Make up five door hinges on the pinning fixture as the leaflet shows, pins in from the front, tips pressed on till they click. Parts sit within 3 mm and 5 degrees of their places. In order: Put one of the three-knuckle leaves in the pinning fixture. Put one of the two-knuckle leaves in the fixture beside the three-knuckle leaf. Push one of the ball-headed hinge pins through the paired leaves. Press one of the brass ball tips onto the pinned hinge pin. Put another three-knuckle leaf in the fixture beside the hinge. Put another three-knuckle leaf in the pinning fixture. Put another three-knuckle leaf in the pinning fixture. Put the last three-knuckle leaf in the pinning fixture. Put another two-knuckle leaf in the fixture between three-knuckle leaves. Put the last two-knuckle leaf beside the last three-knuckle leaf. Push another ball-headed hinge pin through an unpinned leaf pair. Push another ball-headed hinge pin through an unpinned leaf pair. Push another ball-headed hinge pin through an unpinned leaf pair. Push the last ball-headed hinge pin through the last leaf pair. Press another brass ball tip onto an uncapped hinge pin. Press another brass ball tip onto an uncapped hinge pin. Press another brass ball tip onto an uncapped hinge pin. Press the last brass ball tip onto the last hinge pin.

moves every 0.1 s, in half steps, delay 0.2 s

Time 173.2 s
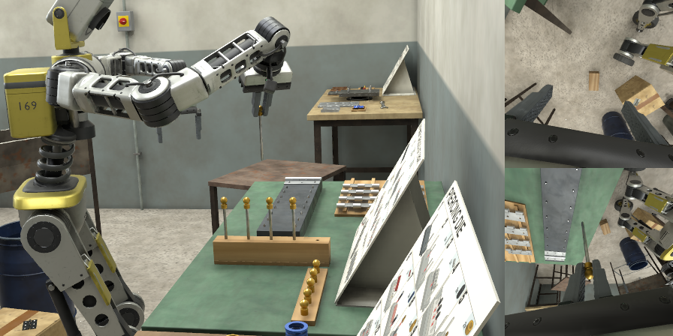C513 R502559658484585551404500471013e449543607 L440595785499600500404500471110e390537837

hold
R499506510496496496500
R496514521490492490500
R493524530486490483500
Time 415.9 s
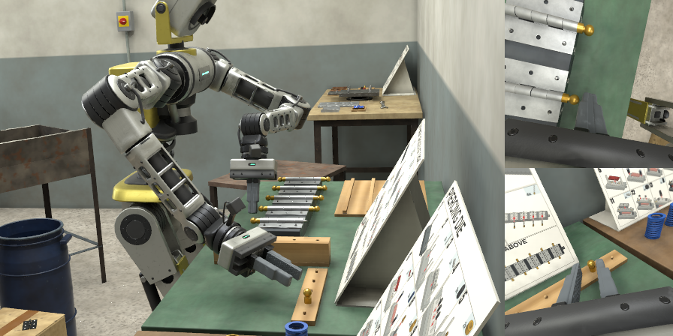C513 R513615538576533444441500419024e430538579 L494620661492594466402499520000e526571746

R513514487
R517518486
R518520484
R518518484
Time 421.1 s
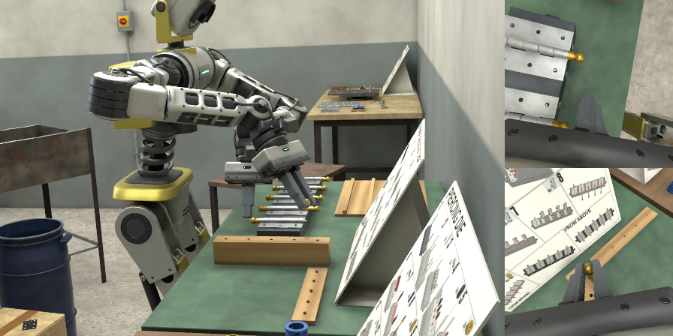C513 R523594582540584463433498426013e434536579 L491620651491591459402499520000e523573740

R506500542514484525500 L497500486497500500500
R506500542513484527500 L496500484496500499500
R506500542513484527500e548510500 L496500484494498500500
R506500542513484527500e551506502 L497500486
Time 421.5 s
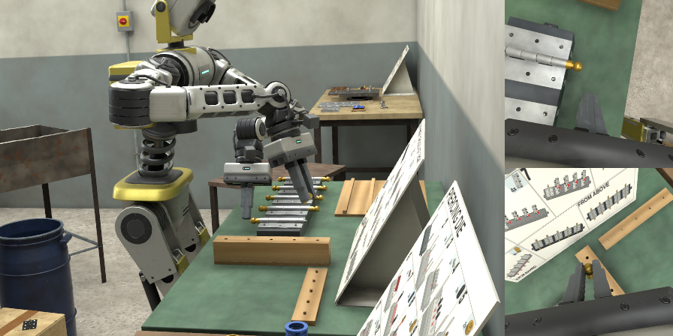C513 R525594593523595478445494417013e444541578 L490620647491589456402500520000e522573738

R506500540514486525500 L497500486497500500500
R505502541514486525500 L497500486
R505500541513484527500 L499500487496500501500
R506502545513484527500 L500500486496500501500
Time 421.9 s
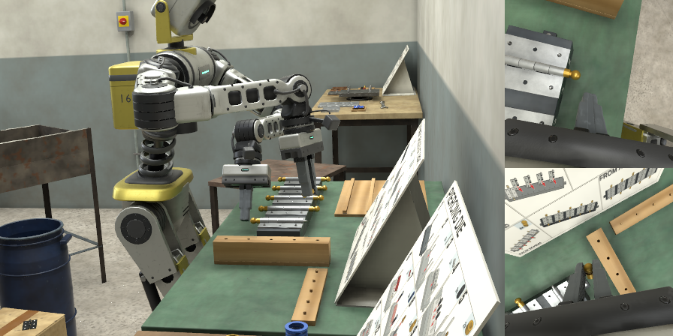C513 R526594603505599490456493410013e455542579 L489620644491588454402500520000e521574737

R510506549513484527500 L501500484497500500500
R512516556513484527500 L498498484497500500500
R512524565514484525500 L497498486496500501500
R513530572514484525500 L499500487496500501500
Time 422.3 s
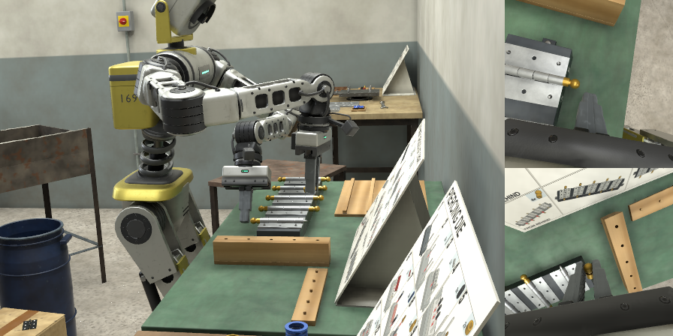C513 R528596613488599499467495406013e469546583 L489620641490587452402500520000e520574735

R513536569513484524500 L500502486497500500500
R512550554510490518500 L499502487497500500500
R506562534506494511500 L497500489
R502556518 L499500490497500500500
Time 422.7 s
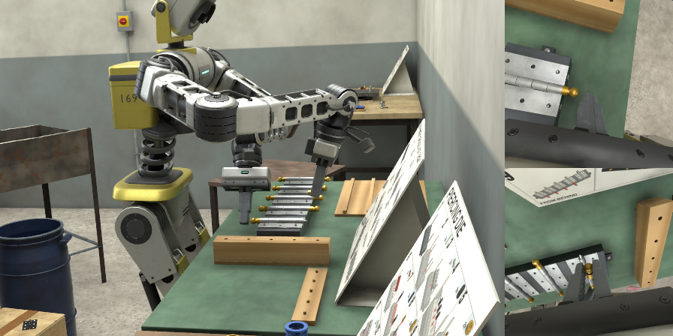C513 R531606628469595506479499402013e482552591 L489620638490586450402500520000e519575734

R500542508 L499498493
R500524503500500500500 L500500497
hold
hold
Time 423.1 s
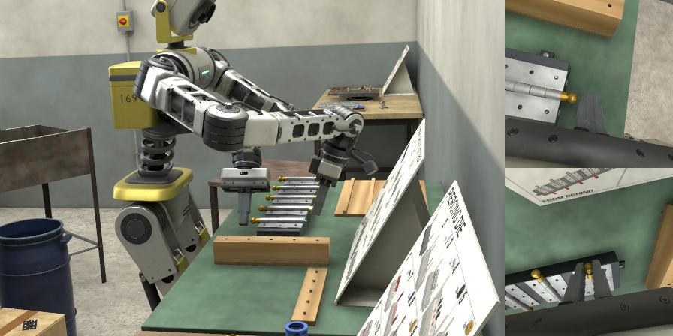C513 R531614629468594506480500402013e484556594 L489620637490585449402500520000e519575733

hold
R500502500
R500506500
R500510500e503496500
R500510500
R501510501
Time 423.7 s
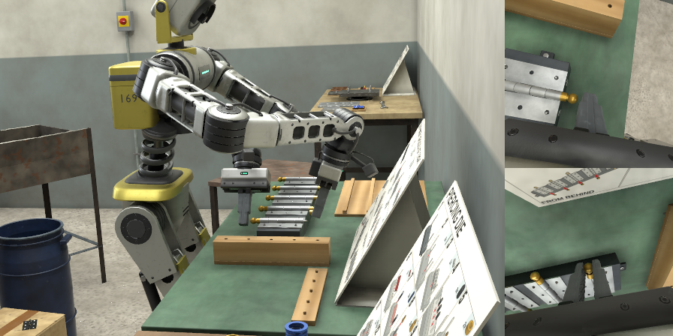C513 R531615629468594506480500402013e484556594 L489620637490585449402500520000e519575733

R501510501
R500510500
R500510500
R499508501
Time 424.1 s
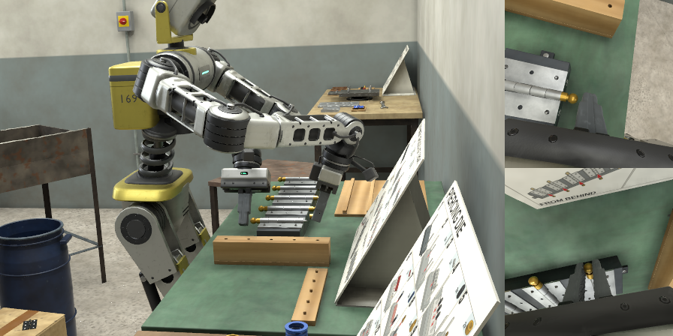C513 R531617630468594506480500402013e484557594 L489620637490585449402500520000e519575733

hold
hold
hold
R499500499
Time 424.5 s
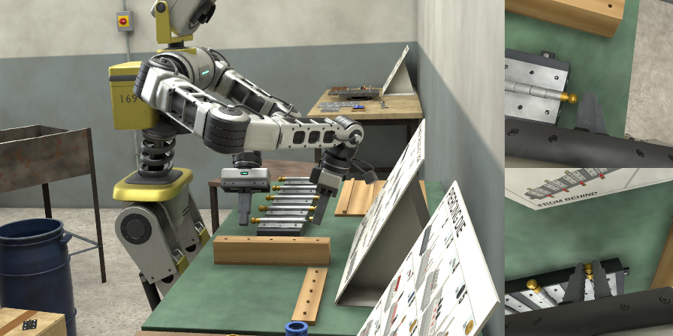C513 R531619630468594506480500402013e484557594 L489620637490585449402500520000e519575733

R499502499 L503500500
R499504499 L506500500
R499504499 L507500499
R497502500 L506500500
R497500500 L503500500
